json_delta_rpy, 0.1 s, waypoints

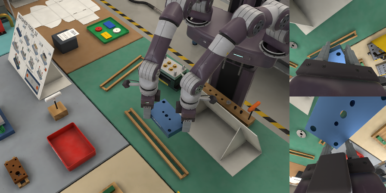R 581 -117 1063, -1 -2 -100, 86 50 -2, 47. L 546 43 1062, -1 1 -100, 86 51 0, 47. Base. Camera 1201 308 1974, -55 -39 -74, -58 81 0

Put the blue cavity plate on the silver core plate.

{"right": {"position": {"x": 0.8, "y": 8.5, "z": 4.3}, "rotation": {"roll": 1.4, "pitch": -0.2, "yaw": -1.8}, "grip": 0.47}, "left": {"position": {"x": -0.7, "y": -7.6, "z": 3.1}, "rotation": {"roll": -0.5, "pitch": -0.9, "yaw": -2.0}, "grip": 0.47}, "base": {"forward": -12.9, "left": -19.2, "turn_left": 0.0}}
